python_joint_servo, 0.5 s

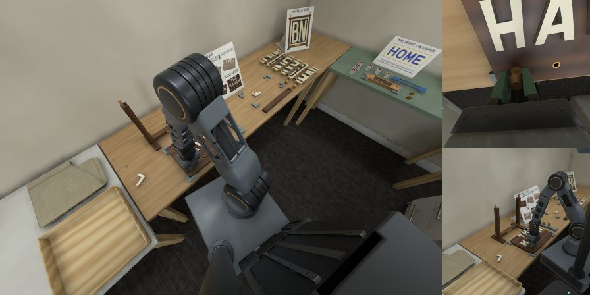R joints -21 27 138 0 14 7, 333 105 806, 0 0 -100, 24 -97 0, 24. Torso joints 486. Base. Head -31 60. Camera -3 132 1497, 43 -26 -87, -52 -86 0
arm.servo_j([-0.365, 0.479, 2.417, 0.008, 0.246, 0.117])
arm.gripper.move(0.024)
torso.move(0.486)
base.move(0.000, 0.000, 0.000)
head.move(-0.544, 1.048)

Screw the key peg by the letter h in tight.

arm.servo_j([-0.361, 0.481, 2.415, 0.010, 0.245, 1.237])
arm.gripper.move(0.000)
